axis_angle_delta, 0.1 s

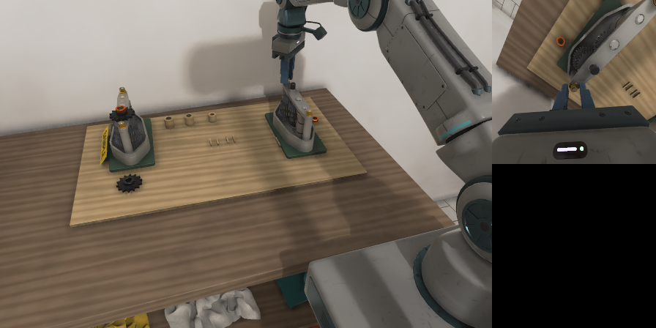R 749 39 144, 0 0 -100, -69 72 0, 21. Base. Camera -132 403 613, 74 -20 -64, -27 -96 -1

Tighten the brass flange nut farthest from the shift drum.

position: 0.0 0.0 0.0; rotation: 0.00 0.00 1.00 28.4
base: 0.0 0.0 0.0
